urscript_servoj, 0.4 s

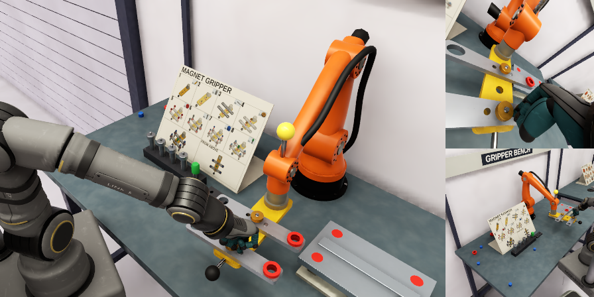R joints -42 -8 -78 122 13 26 -33, 406 -216 163, 0 0 -100, 97 -26 0, 0, tips 18 37 67, 15 40 105, 5 37 63. Torso joints 554. Base. Camera 123 -597 782, 42 68 -60, 86 -52 1
servoj([-0.7317, -0.1443, -1.3644, 2.1210, 0.2233, 0.4611, -0.5810])
rq_move(255)
set_thumb([0.018, 0.037, 0.067])
set_index([0.015, 0.040, 0.105])
set_middle([0.005, 0.037, 0.063])
set_torso([0.554])
set_base([0.000, 0.000, 0.0000])

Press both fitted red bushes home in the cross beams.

servoj([-0.7690, -0.1351, -1.4044, 2.1224, 0.2443, 0.4564, -0.5989])
set_base([0.000, 0.000, 0.0001])
